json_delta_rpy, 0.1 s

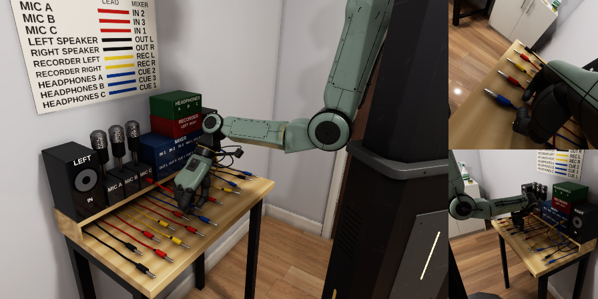R 263 348 27, 0 0 -100, -61 80 0, 5, tips 22 39 129, 24 74 131, 8 52 89, -14 49 80. Base. Camera -464 469 539, 88 -25 -39, -27 -96 2

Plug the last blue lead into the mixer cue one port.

{"arm": {"position": {"x": -2.6, "y": -1.6, "z": -5.4}, "rotation": {"roll": 0.0, "pitch": 0.0, "yaw": 0.4}}}
